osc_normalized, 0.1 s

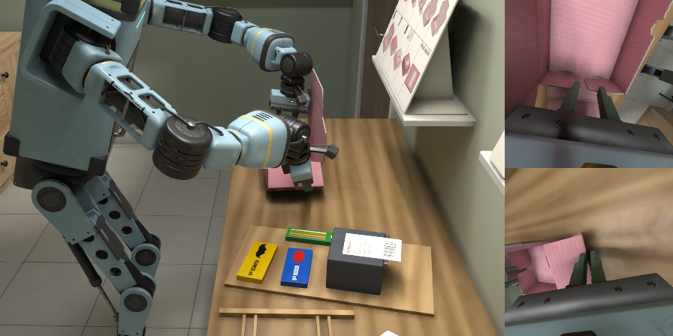R 541 -188 58, 27 40 -87, 0 -91 -42, 9. L 510 113 74, -17 0 -99, -99 0 17, 33. Base. Camera 344 -1471 770, 4 89 -46, 100 -5 -1

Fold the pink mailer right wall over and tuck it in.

[-0.001, 0.042, 0.030, -0.006, -0.014, -0.002, 0.63, 0.000, 0.000, 0.000, 0.000, 0.000, 0.000, 0.36, 0.000, 0.000, 0.000]
